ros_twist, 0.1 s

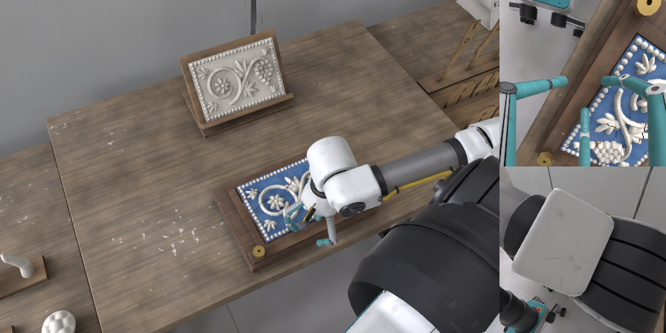R 266 -307 58, 0 0 -100, 96 -28 0, 58, tips 0 -33 199, 30 21 200, -30 21 200. Base. Camera 51 97 997, 40 -37 -84, -68 -73 0

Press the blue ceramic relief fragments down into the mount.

twist: {linear: {x: 0.001, y: 0.001, z: 0.040}, angular: {x: 0.00, y: 0.00, z: 0.00}}
gripper: {position: 0.059}
thumb: {thumb_x: 0.000, thumb_y: 0.000, thumb_z: 0.000}
index: {index_x: -0.007, index_y: -0.024, index_z: 0.000}
middle: {middle_x: 0.008, middle_y: -0.019, middle_z: -0.001}
cmd_vel: {linear: {x: 0.000, y: 0.000}, angular: {z: 0.00}}
